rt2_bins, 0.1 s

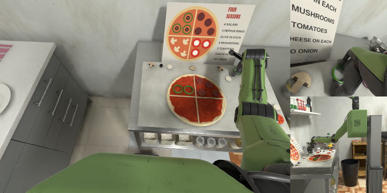R 635 -470 954, 0 0 -100, 70 -72 0, 32, tips 16 14 108, 15 80 109, 6 43 74, -10 40 66. Camera 113 5 1583, 47 3 -88, 7 -100 0

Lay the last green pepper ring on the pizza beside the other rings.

0 128 128 128 128 128 128 189 128 128 128 128 128 128 128 128 128 128 128 128
